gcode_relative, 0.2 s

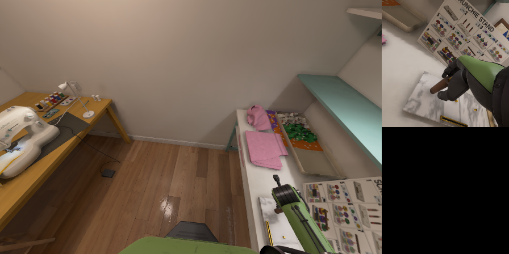R 283 -431 867, 0 1 -100, -14 -99 -1, 39, tips 15 19 125, 24 74 125, 6 74 126, -10 40 66. Base. Head 5 48. Camera 128 6 1578, 67 6 -74, 9 -100 0

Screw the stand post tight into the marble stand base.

G91 G1 X-0.3 Y-0.7 Z0.1 A0.1 B0.1 C8.5 S39.3
